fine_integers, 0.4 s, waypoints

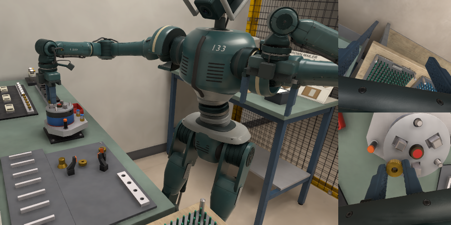R 425 -502 135, 0 0 -100, 13 99 0, 26. L 253 291 302, 0 0 -100, 0 100 0, 110. Base. Camera 934 519 536, -72 -58 -38, -64 76 6
42481,-50164,13528,-2090,-31343,35,2558,25294,29052,30190,-32,31408,-20,11000,0,0,0

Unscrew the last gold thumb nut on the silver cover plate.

42605,-50144,13591,-10636,-29570,33,4058,25292,29094,30180,-32,31407,-24,11000,-6,5,3
